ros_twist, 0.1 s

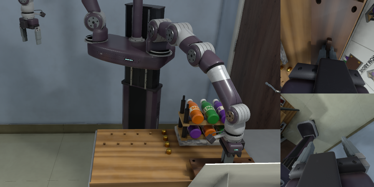R 214 -511 317, 0 0 -100, 0 -100 0, 94. L 386 630 58, 0 -1 -100, 86 52 0, 14. Base. Camera 1273 692 752, -80 -40 -44, -46 89 4

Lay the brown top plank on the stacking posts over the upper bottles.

right_twist: {linear: {x: 0.000, y: 0.000, z: 0.000}, angular: {x: 0.00, y: 0.00, z: 0.00}}
right_gripper: {position: 0.094}
left_twist: {linear: {x: 0.000, y: 0.000, z: 0.000}, angular: {x: 0.00, y: 0.00, z: 0.00}}
left_gripper: {position: 0.000}
cmd_vel: {linear: {x: 0.000, y: 0.000}, angular: {z: 0.00}}
